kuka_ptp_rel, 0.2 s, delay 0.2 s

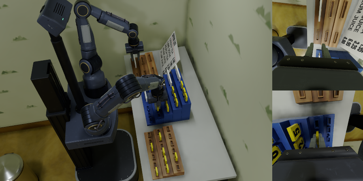R joints -7 38 16 108 -38 50 -40, 422 -83 92, 0 0 -100, -100 0 0, 7. L joints -36 5 -40 120 -20 57 -83, 344 269 183, 0 0 -100, 100 0 0, 28. Torso joints 506. Base. Camera 267 -1039 1370, 3 66 -75, 99 -13 -8

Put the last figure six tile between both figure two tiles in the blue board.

R: GRIP(28.2)
